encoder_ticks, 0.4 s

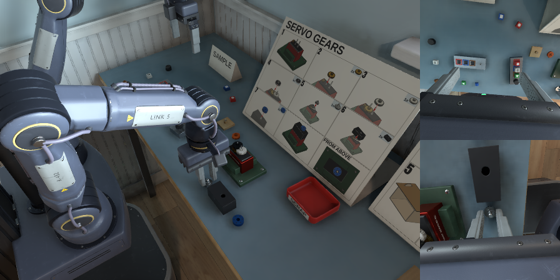R joints 8 4 4 114 -23 62 -82, 362 -288 23, 0 0 -100, -100 1 0, 22. L joints -32 39 -2 48 -16 103 27, 512 47 208, 0 0 -100, 0 -100 0, 110. Torso joints 285. Base. Camera 129 -775 662, 33 64 -69, 85 -53 -8
2135,2098,2088,3340,1786,2759,1110,22,1687,2489,2020,2592,1863,3221,2358,110,285,0,0,2048

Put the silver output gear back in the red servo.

2136,2097,2087,3342,1786,2757,1108,17,1687,2489,2020,2592,1863,3221,2358,110,285,0,0,2048
